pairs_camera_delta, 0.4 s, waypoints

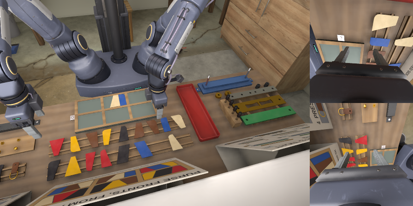R -364 65 601, -2 63 77, -26 -75 61, 75. L 7 21 800, -2 63 77, 26 75 -61, 75. Camera 674, 2 -64 -77

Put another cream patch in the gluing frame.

L: position x=+89 y=+28 z=-17 rotation rx=-0.1 ry=+0.0 rz=-0.1
